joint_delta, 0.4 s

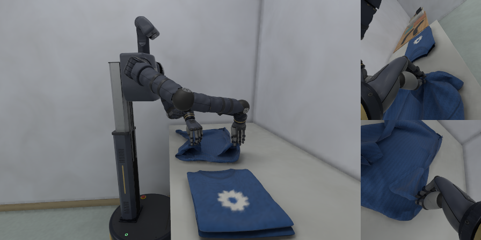R joints 61 35 -73 69 90 -67 -61, 577 -192 82, -1 -20 -98, 7 98 -20, 0, tips 15 37 126, 22 51 126, 3 53 126, -12 47 122, -28 49 110. L joints 19 0 -62 100 18 -60 -1, 350 -206 85, 8 -19 -98, -37 90 -21, 0, tips 14 -39 125, 22 -50 126, 2 -48 125, -12 -47 122, -28 -49 109. Torso joints 801. Base. Camera 378 -1178 447, -9 97 -23, 100 9 -2

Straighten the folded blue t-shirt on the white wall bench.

R503502501504500497503500t505543477i496477489m501488494r500500500l500500500 L503498502506501491502500t507461479i496523488m503510495r500500500l500500500 B500500500
